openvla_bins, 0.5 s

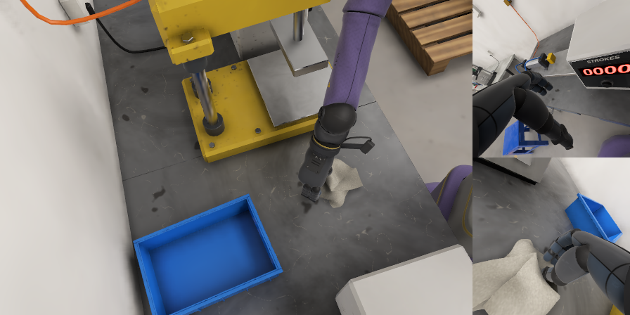R 192 67 903, 16 36 92, -55 80 -22, 11, tips 17 26 106, 26 53 106, 7 53 106. L 528 221 547, 14 39 91, 47 -84 28, 83, tips 17 11 104, 26 -92 107, 7 -92 107. Camera 868, -11 -45 -89

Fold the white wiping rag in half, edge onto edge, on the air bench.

129 126 129 125 127 130 114 128 122 127 128 139 127 128 139 127 128 128 128 128 128 128 255 128 128 128 128 128 128 128 128 128
